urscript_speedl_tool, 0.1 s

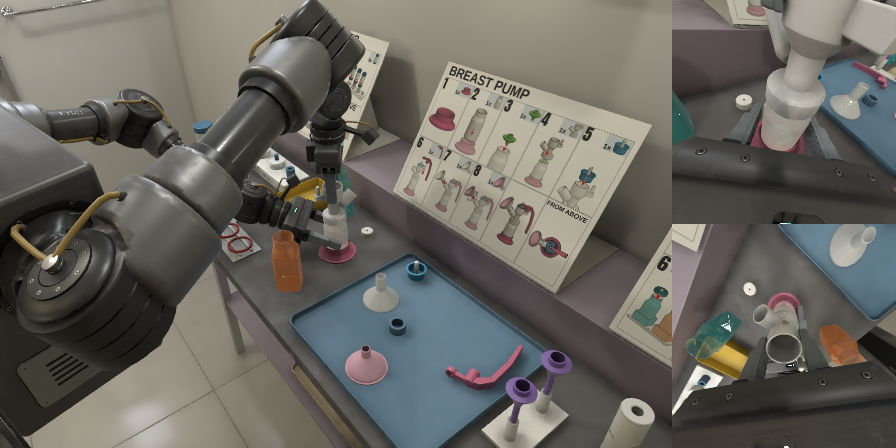R -39 546 865, 0 100 0, -7 0 -100, 42. L -34 660 864, 92 37 -14, -15 1 -99, 60. Base. Camera 710, -3 59 81, 100 6 0

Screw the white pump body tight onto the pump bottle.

speedl(in_tool([-0.001, 0.013, 0.000, 0.00, 0.01, -0.77]), a=5) # right
rq_move(185) # right
speedl(in_tool([0.000, 0.000, 0.000, 0.00, 0.00, 0.00]), a=5) # left
rq_move(117) # left
set_base([0.000, 0.000, 0.00])
